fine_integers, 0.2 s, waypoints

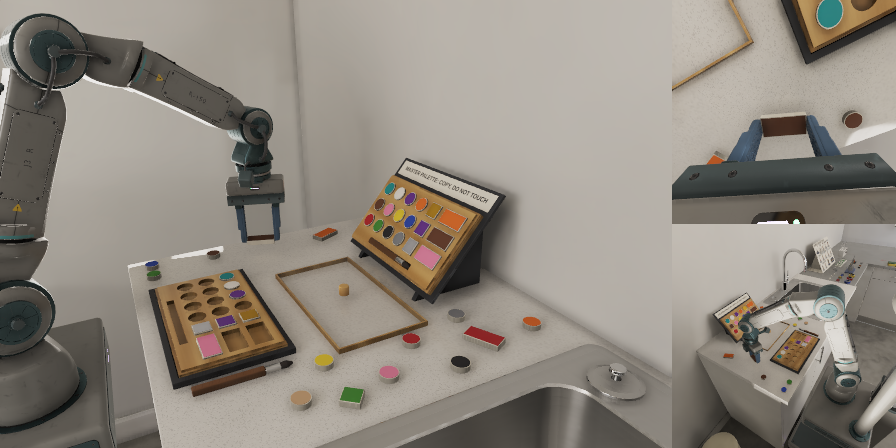R 497 133 52, 0 0 -100, -94 35 0, 55. Base. Camera 248 -816 447, 38 85 -36, 91 -42 -4
49717,13273,5211,17963,-25772,43,5544,0,0,0

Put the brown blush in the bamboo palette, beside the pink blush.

48216,9947,5901,16355,-26818,44,5261,-9,-2,-4
